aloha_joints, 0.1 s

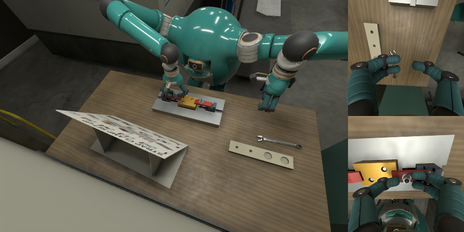R joints 152 45 -103 111 123 -69 163, 393 6 73, 0 0 -100, 20 -98 0, 22, tips 0 -21 129, 12 19 130, -12 19 131. L joints 112 115 -55 124 -58 105 -126, 338 369 161, 1 0 -100, -98 -20 -1, 22, tips 0 20 130, 12 -18 130, -12 -19 130. Torso joints 379. Base. Camera 793 299 660, -42 -34 -84, -51 86 -9
[1.954, 2.014, -0.959, 2.163, -1.021, 1.831, -2.199, 0.17, 0.000, 0.020, 0.130, 0.012, -0.018, 0.130, -0.012, -0.019, 0.130, 2.647, 0.788, -1.794, 1.935, 2.141, -1.198, 2.848, 0.18, 0.000, -0.021, 0.129, 0.012, 0.019, 0.130, -0.012, 0.019, 0.131, 0.379, 0.000, 0.000, 0.000]

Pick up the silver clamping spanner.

[1.967, 1.999, -0.934, 2.138, -1.007, 1.870, -2.161, 0.21, 0.000, 0.022, 0.130, 0.012, -0.021, 0.130, -0.012, -0.021, 0.130, 2.667, 0.804, -1.771, 1.916, 2.171, -1.241, 2.828, 0.18, 0.000, -0.021, 0.129, 0.012, 0.020, 0.130, -0.012, 0.019, 0.131, 0.379, 0.000, 0.000, 0.000]
